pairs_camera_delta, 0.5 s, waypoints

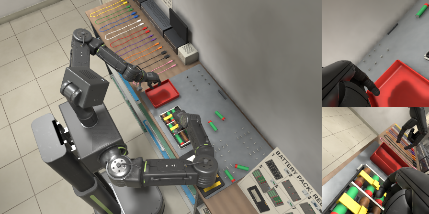R 87 84 1480, 5 49 87, -49 -75 45, 15, tips 14 20 90, 14 59 91, 6 36 63, -8 34 56, -18 33 50. L -29 -115 1563, 16 48 86, -91 41 -6, 12, tips 13 -22 105, 13 -57 106, 6 -37 62, -8 -34 55, -18 -33 50. Base. Camera 1370, -7 -52 -85

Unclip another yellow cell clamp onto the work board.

R: position x=+2 y=+17 z=+30 rotation rx=+0.1 ry=+0.5 rz=-0.3 grip=-1 thumb thumb_x=+0 thumb_y=+0 thumb_z=+0 index index_x=+0 index_y=+0 index_z=+0 middle middle_x=+0 middle_y=+0 middle_z=+0 ring ring_x=+0 ring_y=+0 ring_z=+0 little little_x=+0 little_y=+0 little_z=+0 | L: position x=+0 y=+0 z=+0 grip=+1 thumb thumb_x=+0 thumb_y=+0 thumb_z=+0 index index_x=+1 index_y=+0 index_z=+0 ring ring_x=+0 ring_y=-1 ring_z=+0 little little_x=+0 little_y=+0 little_z=+0 | base forward=+0 left=+0 turn_left=+0.0
